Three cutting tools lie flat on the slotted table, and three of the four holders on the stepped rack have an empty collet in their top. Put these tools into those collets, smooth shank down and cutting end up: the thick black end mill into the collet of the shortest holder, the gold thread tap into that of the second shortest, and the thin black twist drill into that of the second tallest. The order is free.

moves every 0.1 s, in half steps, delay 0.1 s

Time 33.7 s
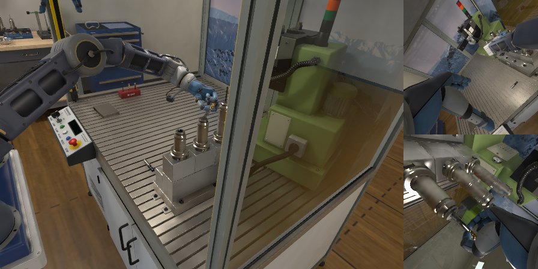C532 R514593436533532411590520540001t514528590i516546592m506538554r491536548e426547407 L396528459500600500420500439081t513510603i518411604m503411605r489410602e334494376

hold
R493498500497500492500
R488496504493500483500
R486496505490500483500
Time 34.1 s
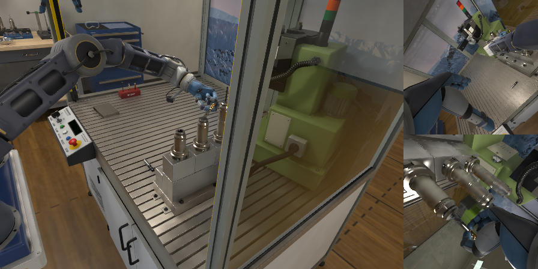C532 R513593436534528410590516539001t514528590i516546592m506538554r491536548e424548408 L396528459500600500421500439081t513510603i518411604m503411605r489410602e334494376

R486498505489498481500e487516512
R486500505488498477500
R486502505487500475500
R488506504487500475500
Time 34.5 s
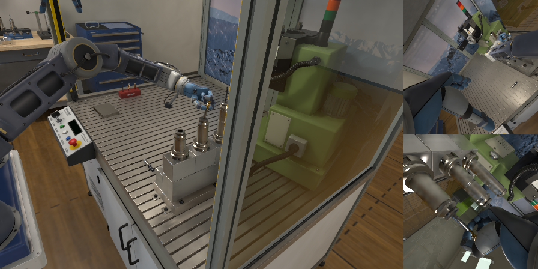C532 R511592438538514409592505539001t515528590i516546591m506538554r491536548e421553412 L396528459500600500421500439081t513510603i518411604m503411605r489410602e334494376

R488510504486500478500
R493518500491500487500
R497528500
R500528497
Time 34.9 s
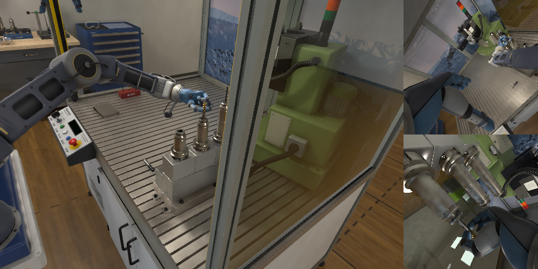C532 R509596439539502408592496539001t515528590i516546591m506538554r491536548e419561415 L396528459500600500421500439081t513510603i518411604m503411605r489410602e334494376

R500524497
R498514497
hold
hold
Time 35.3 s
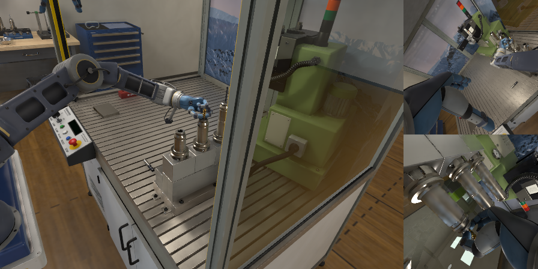C532 R509600439539502408592496539001t515528590i516546592m506538554r491536548e419563415 L396528459500600500421500439081t513510603i518411604m503411605r489410602e334494376

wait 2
Rt501503499i500497499
Rt500501500i500499500
Rt500499500i500501500
Rt500497500i500503500
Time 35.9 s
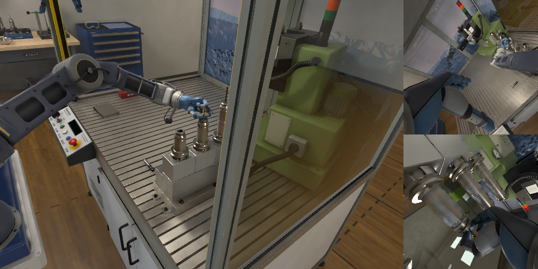C532 R509600439539502408592496539002t514528591i516547592m506538554r491536548e419563415 L396528459500600500421500439081t513510603i518411604m503411605r489410602e334494376

R499498498t500494500i500505499
Rt500490500i499512499m500499504r500499503
Rt500494500i499510500m500499506r500498505
Rt500498500i499506500m500499506r500498506
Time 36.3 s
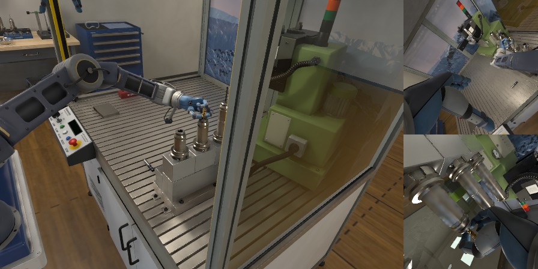C532 R509600439539502408592496539013t514521591i515555591m506537556r491535549e419563415 L396528459500600500421500439081t513510603i518411604m503411605r489410602e334494376

R497498500m500500504
R492496513m500500503r500500503
R484494526
R466492532503500500500
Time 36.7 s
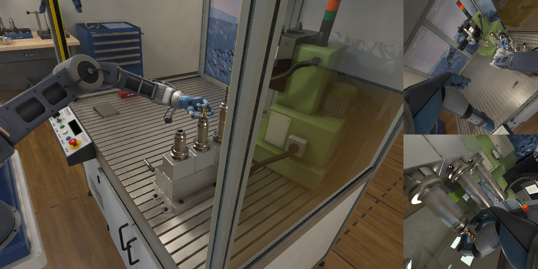C532 R508600441539502408592496539015t514520591i514558591m506537562r491534555e419565416 L396528459500600500421500439081t513510603i518411604m503411605r489410602e334494376

R447490536507498502500t499498500i499502500
R442492540516496508500
R444500541526496516500
R445506540530496518500t500499500
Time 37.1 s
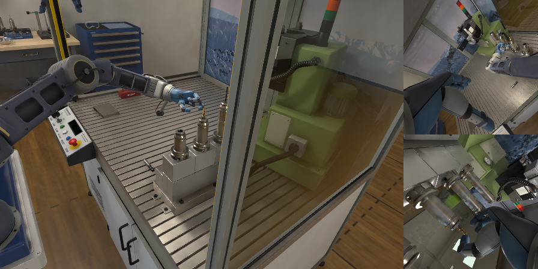C532 R497599450541512410591497541017t514519591i514560591m506537562r491534555e414562417 L396528459500600500421500439081t513510603i518411604m503411605r489410602e334494376

R442512540530494518500
R444522541530494520500
R446528542530496520500
R449532542530496518500
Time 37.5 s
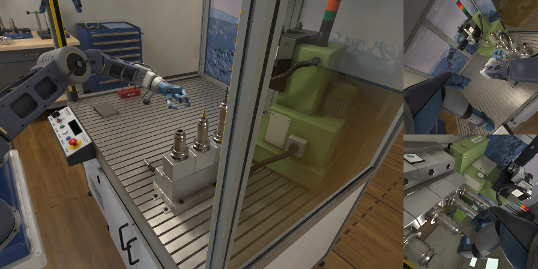C532 R485604460540539417590501544017t514518591i514560591m506537562r491534555e410558416 L396528459500600500421500439081t513510603i518411604m503411605r489410602e334494376

R451538541532494516500
R453544534531494519500
R456550527531494519500
R457554516530494518500
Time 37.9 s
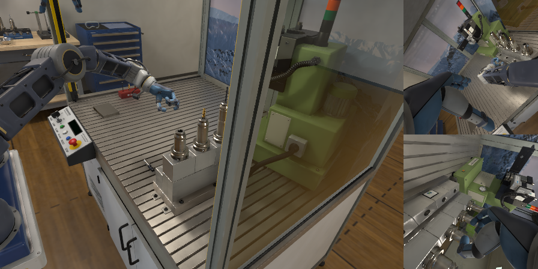C532 R474615469536562431588503548017t514518591i514560591m506537562r491534555e407554416 L396528459500600500421500439081t513510603i518411604m503411605r489410602e334494376

R456556505530496518500
R459558498531496519500
R463562497531494519500
R468564496531494519500
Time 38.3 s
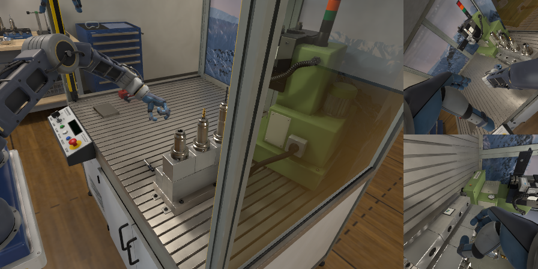C532 R465629471529581449585503552017t514518591i514560591m506537562r491534555e404547414 L396528459500600500421500439081t513510603i518411604m503411605r489410602e334494376

R472564496531494519500
R475566493530494518500
R477570492530496518500
R480572493531496519500
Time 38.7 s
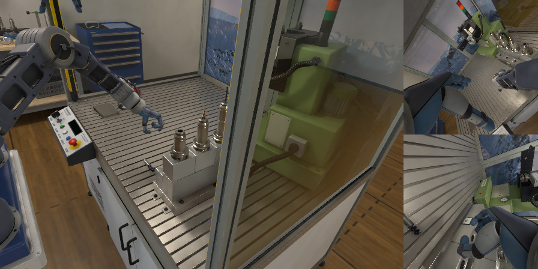C532 R459645471518594470582502557017t514518591i514560591m506537562r491534555e403546413 L396528459500600500421500439081t513510603i518411604m503411605r489410602e334494376

R485572493531494519500
R487572492531494519500
R490574493529494519500
R491574494521496512500
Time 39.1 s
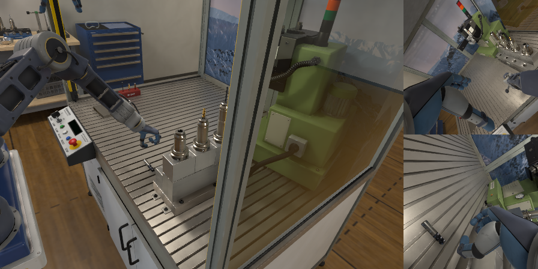C532 R455661470504600493580501560017t514518591i514560591m506537562r491534555e396555418 L396528459500600500421500439081t513510603i518411604m503411605r489410602e334494376

R493572498511498505500
R496560498e475574516
R499544498
R497522500
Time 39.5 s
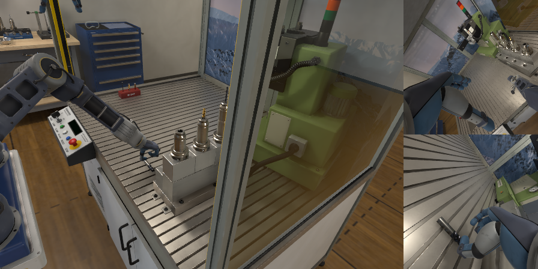C532 R454676470500600500579500561017t514518591i514560591m506537562r491534555e389571421 L396528459500600500421500439081t513510603i518411604m503411605r489410602e334494376

R499506498
hold
hold
R496512501500502500500
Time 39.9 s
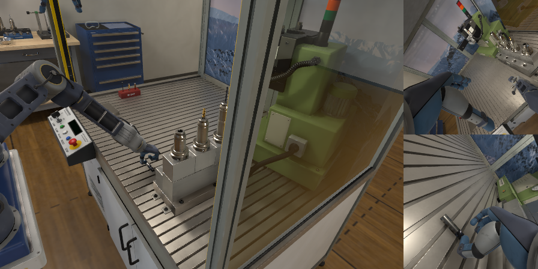C532 R454678470500600500579500561017t514518591i514560591m506537562r491534555e389572422 L395528459500600500421500439081t513510603i518411604m503411605r489410602e334494376

R494528505
R497534502
R499534498
R499526498
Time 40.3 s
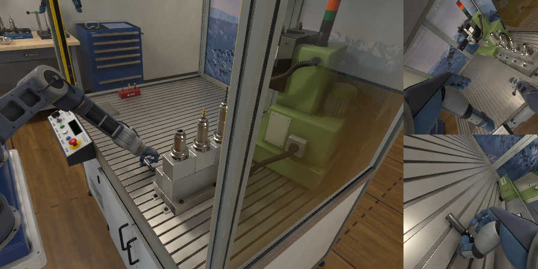C532 R453685471500600500580500561017t514518591i514560591m506537562r491534555e389579422 L396528459500600500421500439081t513510603i518411604m503411605r489410602e334494376

R499516498
R499506498
hold
hold
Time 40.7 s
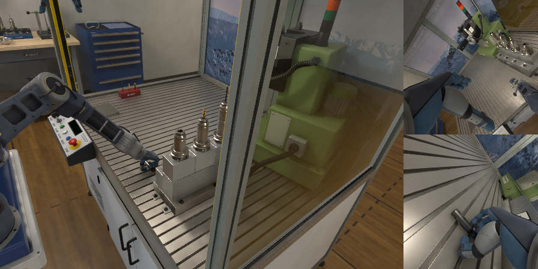C532 R453688471500600500580500561017t514518591i514560591m506537562r491534555e389581422 L396528459500600500421500439081t513510603i518411604m503411605r489410602e334494376

Rt501505500i501495500
hold
Ri501495500
Ri500495500
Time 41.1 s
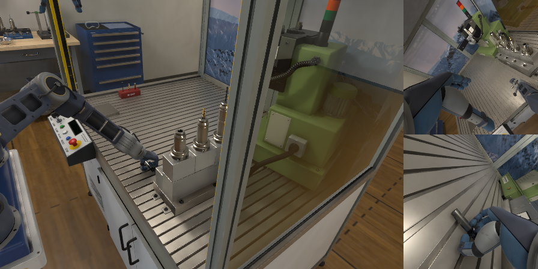C532 R453688471500600500580500561011t514522591i515556591m506537562r491534555e389581422 L396528459500600500421500439081t513510603i518411604m503411605r489410602e334494376

Rt500502500i500495500
Rt499498500i500495500
Rt499496500i500495500
Ri501495500
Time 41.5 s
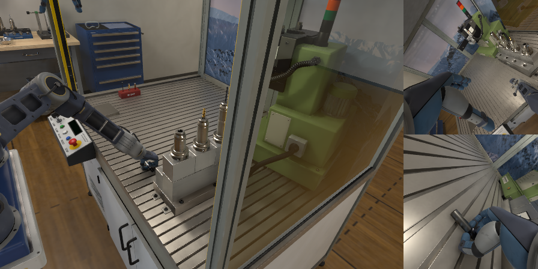C532 R453688471500600500580500561009t514522591i515550592m506537562r491534555e389581422 L396528459500600500421500439081t513510603i518411604m503411605r489410602e334494376

Ri501495500
Ri500495500
Rt500501500i500499500
Rt500504499i500498498m500500499
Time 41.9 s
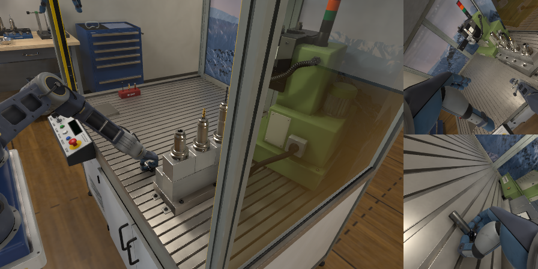C532 R453688471500600500580500561009t514520591i516546592m506537562r491534555e389581422 L396528459500600500421500439081t513510603i518411604m503411605r489410602e334494376

Rt501507498i501496497m500500497r500500497
R499496498i501495496
R499490498m500500497
R500484500t500505498i501493497m500500497r500500498
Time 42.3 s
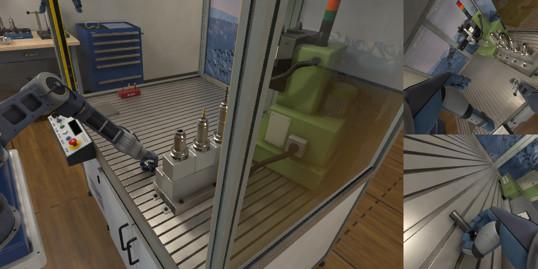C532 R453688471500600500580500561006t515524591i515547592m506537559r491534553e389581422 L396528459500600500421500439081t513510603i518411604m503411605r489410602e334494376

R500480500r500500498
R499474498m500500497r500500498
R499464498
R499466498t500503497m500500497r500500498
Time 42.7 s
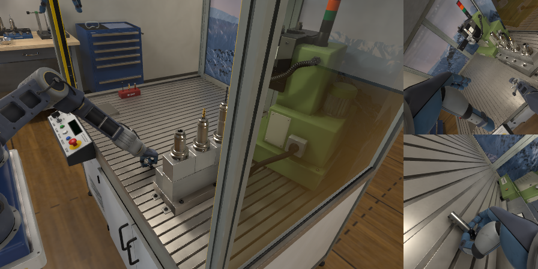C532 R453682471500600500580500561005t514524591i515547593m506537556r491534551e389575422 L396528459500600500421500439081t513510603i518411604m503411605r489410602e334494376

R500482497
Rm500500498r500501498
Rm500501498r500501498
R499496498t500503498
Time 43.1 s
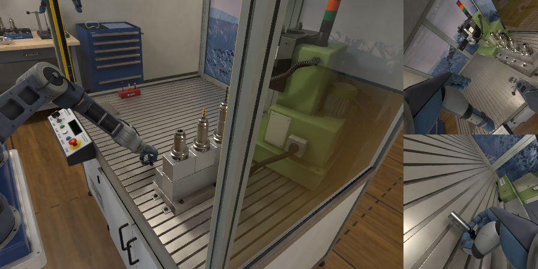C532 R453681471500600500579500561005t514524591i515548593m506537553r491535548e389574422 L396528459500600500421500439081t513510603i518411604m503411605r489410602e334494376

R499484498r500501499
R499462498
R500438497496502498500
R501422494485502496500
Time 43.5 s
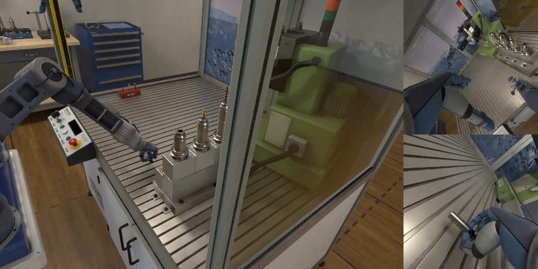C532 R453673471501600499580500560006t514524591i515548593m506538553r491536547e391566421 L396528459500600500421500439081t513510603i518411604m503411605r489410602e334494376

R504408495478500494500
R506394495473500490500e589396452
R507390492469502491500e576416452
R512390489469502491500e549438459
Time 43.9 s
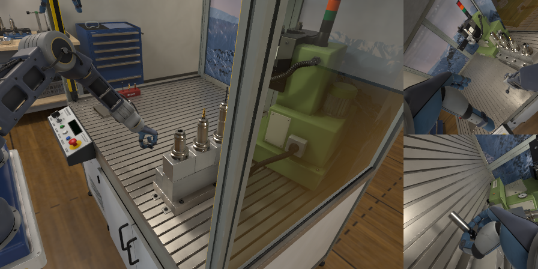C532 R455652469507597479581507559006t514524591i515548593m506538553r491536547e407544412 L396528459500600500421500439081t513510603i518411604m503411605r489410602e334494376

R514394482469502491500
R517396480469502491500
R519400476469500491500
R524402472469502491500
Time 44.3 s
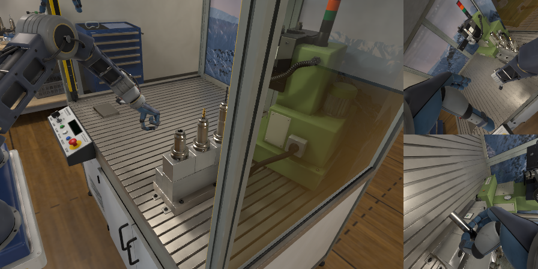C532 R459629464514589456582514556006t515524591i515548593m506538553r491536547e411535406 L396528459500600500421500439081t513510603i518411604m503411605r489410602e334494376

R528404467469502491500
R532410462467502489500
R537414456467502489500
R542420449469502491500
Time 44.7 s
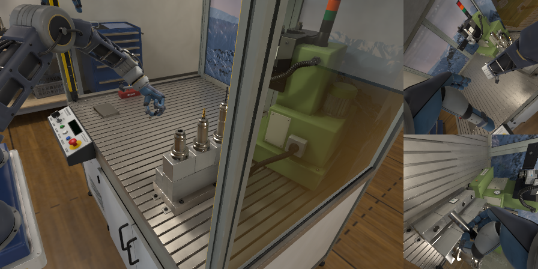C532 R467609455520574436584521550006t515524591i515548593m506538553r491536547e411531402 L396528459500600500421500439081t513510603i518411604m503411605r489410602e334494376

R547426443469502491500
R550436436467500489500
R554448431469500488500
R557460426470502490500t498503498i502492495
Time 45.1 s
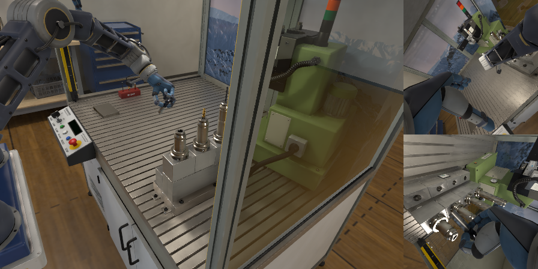C532 R479594441525555420586525544006t515524591i515548593m506538553r491536547e413527399 L396528459500600500421500439081t513510603i518411604m503411605r489410602e334494376

R559476425477502492500
R554490428
R544496438
R535502452
